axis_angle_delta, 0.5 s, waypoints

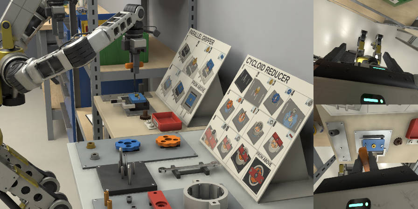R 444 -308 141, -1 0 -100, 6 -100 0, 17. L 255 114 224, 0 0 -100, 0 -100 0, 110. Base. Camera -194 -2085 584, 36 89 -29, 92 -38 -1

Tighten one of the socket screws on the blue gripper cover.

right position: 0.0 0.0 -0.4; rotation: -0.13 -0.22 -0.97 0.8; gripper: 0.0
left position: 0.0 0.0 0.0
base: 0.0 0.0 0.0
